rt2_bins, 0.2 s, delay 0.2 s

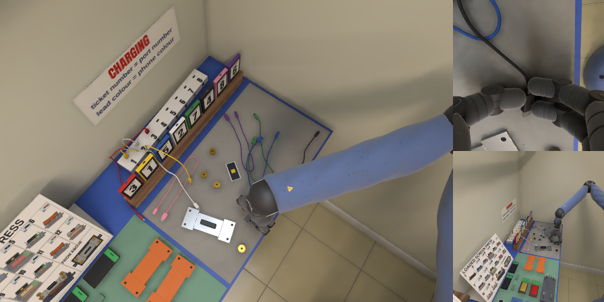R 295 -741 830, -2 1 -100, -55 84 2, 3, tips 0 -14 157, 15 8 160, -15 15 160. Base. Camera 427 -610 1880, -8 -35 -94, -98 19 1

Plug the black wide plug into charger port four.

0 129 128 128 130 129 128 255 128 128 128 128 128 128 128 128 128 128 128 128
